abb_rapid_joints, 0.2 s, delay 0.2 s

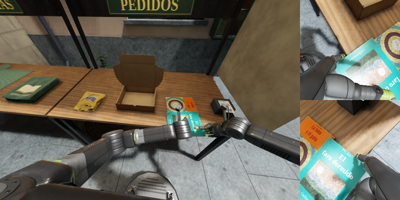R joints 54 71 -82 115 56 -48 133, 415 -258 890, 19 74 -65, 40 -66 -63, 96, tips 15 -37 106, 25 136 106, -2 142 113, -17 136 106, -35 120 90. L joints 41 -3 -73 94 15 -96 172, 399 -151 891, 39 -66 -65, -20 -75 63, 96, tips 80 10 105, 25 -136 106, 4 -139 114, -22 -142 101, -36 -119 90. Torso joints 370. Base. Camera 73 6 1463, 69 8 -72, 11 -99 0
T_ROB_R: MoveAbsJ [54.4,71.2,-82.1,115.1,55.7,-47.9,132.6], vmax, fine, tool0;
T_ROB_R: g_MoveTo 96.0;
T_ROB_R: Set_thumb [14.6,-36.7,106.3];
T_ROB_R: Set_index [25.0,135.8,105.7];
T_ROB_R: Set_middle [-1.6,141.7,112.6];
T_ROB_R: Set_ring [-16.8,135.8,106.4];
T_ROB_R: Set_little [-35.1,119.6,89.8];
T_ROB_L: MoveAbsJ [41.3,-2.6,-72.9,93.9,15.3,-96.4,171.8], vmax, fine, tool0;
T_ROB_L: g_MoveTo 96.0;
T_ROB_L: Set_thumb [80.2,10.2,104.5];
T_ROB_L: Set_index [25.1,-135.8,105.7];
T_ROB_L: Set_middle [4.0,-138.8,113.7];
T_ROB_L: Set_ring [-21.7,-142.1,100.9];
T_ROB_L: Set_little [-35.6,-119.1,90.4];
Set_torso [369.9];
Set_base [0.0,0.0,0.0];

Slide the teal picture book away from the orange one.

T_ROB_R: MoveAbsJ [55.1,75.4,-81.6,115.7,60.5,-46.5,128.0], vmax, fine, tool0;
T_ROB_R: Set_thumb [14.7,-36.7,106.3];
T_ROB_R: Set_index [25.0,137.1,104.3];
T_ROB_R: Set_middle [6.2,140.4,113.0];
T_ROB_R: Set_ring [-16.0,136.0,106.3];
T_ROB_L: MoveAbsJ [38.1,1.4,-69.0,101.9,13.9,-100.4,168.9], vmax, fine, tool0;
T_ROB_L: g_MoveTo 95.5;
T_ROB_L: Set_thumb [80.1,10.3,104.6];
T_ROB_L: Set_index [25.0,-137.4,103.5];
T_ROB_L: Set_middle [2.8,-143.7,110.4];
T_ROB_L: Set_ring [-21.6,-145.0,97.1];
T_ROB_L: Set_little [-35.7,-119.4,90.1];
